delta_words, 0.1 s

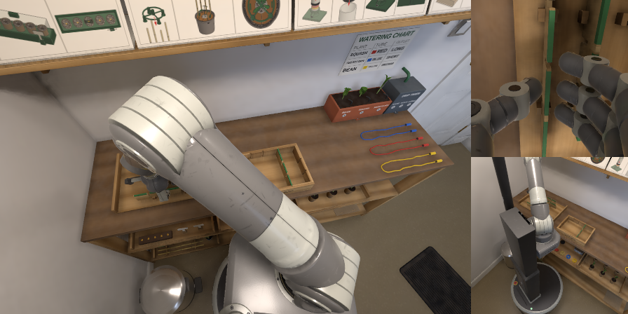R -283 804 357, -2 99 11, -21 -11 97, 14, tips 0 -20 176, 30 18 178, 0 18 178, -30 17 178. Base. Head 5 58. Camera 885, 0 85 53, 100 0 0

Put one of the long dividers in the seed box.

R down 4 tipaway 0 open 1t500500500i500500500m500500500r500500500 B500500500 E501500
